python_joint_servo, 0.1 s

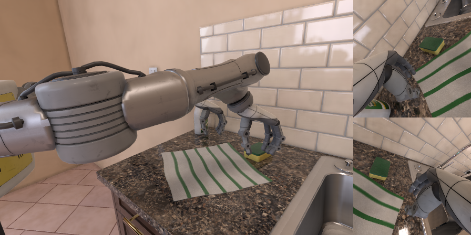R joints 95 18 -72 43 -108 64 -144, 801 86 1019, -1 -1 -100, 98 19 -1, 37, tips 14 25 134, 25 77 135, 6 79 135, -11 80 131. L joints 51 59 -39 106 47 -85 57, 714 340 983, -1 0 -100, -98 -17 1, 39, tips 14 -24 133, 25 -79 135, 6 -80 135, -11 -80 131. Torso joints 682. Camera 596 -445 1284, -3 96 -28, 100 1 -7
right.servo_j([1.654, 0.320, -1.253, 0.746, -1.891, 1.114, -2.513])
right.gripper.move(0.037)
right.move_thumb(0.014, 0.025, 0.134)
right.move_index(0.025, 0.077, 0.135)
right.move_middle(0.006, 0.079, 0.135)
right.move_ring(-0.011, 0.080, 0.131)
left.servo_j([0.882, 1.032, -0.682, 1.852, 0.822, -1.479, 0.999])
left.gripper.move(0.039)
left.move_thumb(0.014, -0.024, 0.133)
left.move_index(0.025, -0.079, 0.135)
left.move_middle(0.006, -0.080, 0.135)
left.move_ring(-0.011, -0.080, 0.131)
torso.move(0.682)

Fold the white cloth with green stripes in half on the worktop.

right.servo_j([1.619, 0.279, -1.255, 0.669, -1.900, 1.044, -2.554])
right.gripper.move(0.041)
right.move_thumb(0.014, 0.022, 0.134)
right.move_index(0.025, 0.079, 0.136)
left.servo_j([0.905, 0.980, -0.709, 1.748, 0.779, -1.430, 0.973])
left.gripper.move(0.032)
left.move_thumb(0.014, -0.032, 0.132)
left.move_index(0.025, -0.073, 0.134)
left.move_middle(0.006, -0.077, 0.135)
left.move_ring(-0.011, -0.079, 0.131)
